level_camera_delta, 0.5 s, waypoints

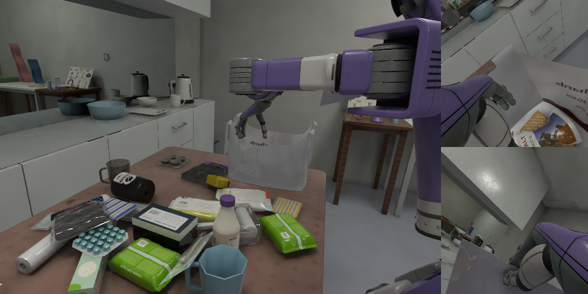R 554 61 1216, -46 64 61, -39 -77 51, 0, tips 18 36 125, 21 52 126, 4 48 126, -12 46 121. L 144 289 1060, 17 99 -2, 83 -15 -54, 82, tips 15 2 125, 21 -95 125, 4 -95 125, -12 -96 121. Base. Camera 465, 1 31 95, 100 -4 0

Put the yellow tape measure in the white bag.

R500500500500500500500t500522492i499488495m500494497r500499500 L457446411504511496507t500503500i500497500m500497500r500497500 B500500500
